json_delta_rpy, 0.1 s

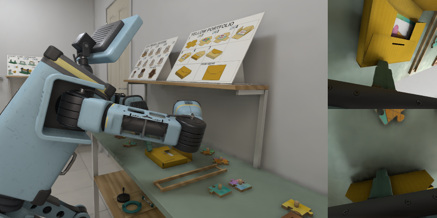R 547 -155 18, 2 0 -100, -2 -100 0, 0. L 392 -113 42, 0 -59 -81, 0 -81 59, 0. Base. Camera -9 -869 355, 52 84 -15, 85 -53 3

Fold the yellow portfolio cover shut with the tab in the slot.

{"right": {"position": {"x": -1.3, "y": -0.1, "z": 3.5}}}
